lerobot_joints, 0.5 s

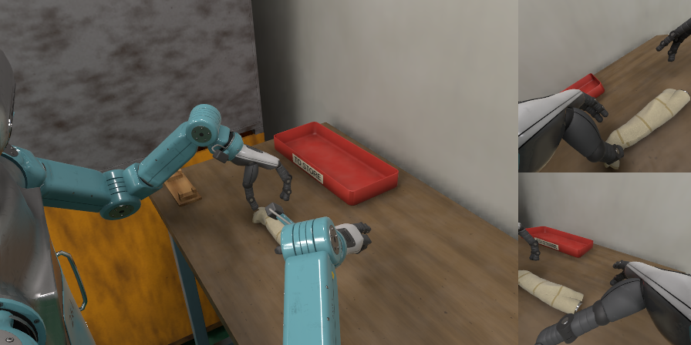R joints 70 35 -60 103 51 -63 68, 574 -60 955, -2 50 -86, 100 5 0, 96, tips 60 -30 106, 26 139 101, 4 111 125. L joints 49 24 -22 105 35 -92 34, 576 171 948, -2 -26 -97, -100 4 0, 58, tips 15 -10 124, 21 -83 125, 4 -83 126. Torso joints 268. Base. Camera 224 -611 1547, 33 78 -52, 89 -44 -9
{"right_j1.pos": 69.8, "right_j2.pos": 35.0, "right_j3.pos": -60.4, "right_j4.pos": 102.9, "right_j5.pos": 50.7, "right_j6.pos": -62.8, "right_j7.pos": 68.3, "right_grip.pos": 100, "right_thumb_x.pos": 59.5, "right_thumb_y.pos": -30.2, "right_thumb_z.pos": 106.3, "right_index_x.pos": 26.2, "right_index_y.pos": 139.4, "right_index_z.pos": 101.2, "right_middle_x.pos": 4.2, "right_middle_y.pos": 111.1, "right_middle_z.pos": 124.7, "left_j1.pos": 49.2, "left_j2.pos": 23.9, "left_j3.pos": -22.1, "left_j4.pos": 104.9, "left_j5.pos": 35.3, "left_j6.pos": -91.6, "left_j7.pos": 34.3, "left_grip.pos": 60, "left_thumb_x.pos": 15.1, "left_thumb_y.pos": -10.4, "left_thumb_z.pos": 124.2, "left_index_x.pos": 21.0, "left_index_y.pos": -83.4, "left_index_z.pos": 125.3, "left_middle_x.pos": 3.9, "left_middle_y.pos": -83.1, "left_middle_z.pos": 125.6, "t1.pos": 268.4, "forward.pos": 0.0, "left.pos": 0.0, "turn_left.pos": 0.0}

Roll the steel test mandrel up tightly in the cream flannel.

{"right_j1.pos": 60.8, "right_j2.pos": 38.5, "right_j3.pos": -55.2, "right_j4.pos": 108.4, "right_j5.pos": 49.8, "right_j6.pos": -55.6, "right_j7.pos": 78.5, "right_grip.pos": 100, "right_thumb_x.pos": 75.8, "right_thumb_y.pos": -29.6, "right_thumb_z.pos": 97.2, "right_index_x.pos": 26.7, "right_index_y.pos": 143.1, "right_index_z.pos": 97.5, "right_middle_x.pos": 4.3, "right_middle_y.pos": 111.1, "right_middle_z.pos": 124.8, "left_j1.pos": 50.9, "left_j2.pos": 17.4, "left_j3.pos": -26.4, "left_j4.pos": 103.6, "left_j5.pos": 31.8, "left_j6.pos": -93.2, "left_j7.pos": 39.2, "left_grip.pos": 60, "left_thumb_x.pos": 15.3, "left_thumb_y.pos": -9.7, "left_thumb_z.pos": 124.3, "left_index_x.pos": 21.0, "left_index_y.pos": -84.0, "left_index_z.pos": 125.4, "left_middle_x.pos": 3.9, "left_middle_y.pos": -83.0, "left_middle_z.pos": 125.6, "t1.pos": 268.4, "forward.pos": -0.1, "left.pos": 0.2, "turn_left.pos": 0.0}
